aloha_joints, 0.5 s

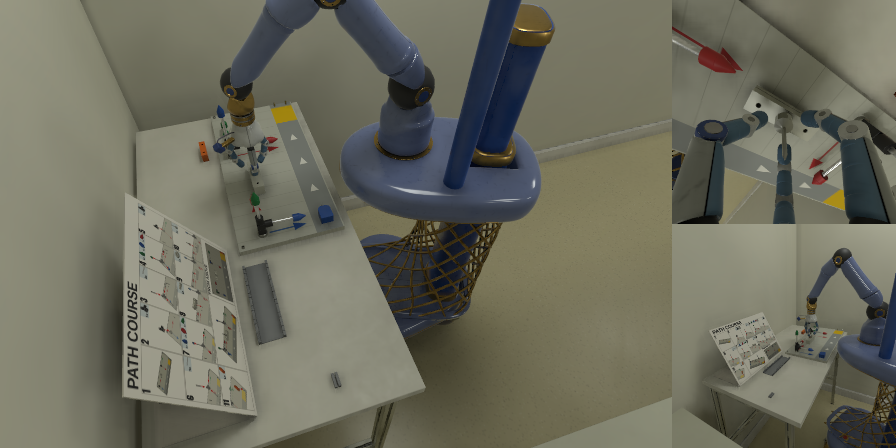R joints -31 32 -27 115 23 37 55, 474 64 84, 2 -1 -100, 41 -91 1, 44, tips 0 -29 147, 26 15 147, -26 16 147. Torso joints 563. Base. Camera 171 920 868, 5 -64 -77, -100 -7 -1
[-0.549, 0.565, -0.477, 2.011, 0.409, 0.639, 0.951, 0.31, 0.000, -0.029, 0.147, 0.026, 0.015, 0.147, -0.026, 0.016, 0.147, 0.563, 0.000, 0.000, 0.000]

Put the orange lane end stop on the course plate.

[-0.612, 0.447, -0.550, 1.975, 0.313, 0.785, 1.030, 0.31, 0.000, -0.029, 0.146, 0.026, 0.015, 0.147, -0.026, 0.016, 0.147, 0.563, 0.000, 0.000, 0.000]
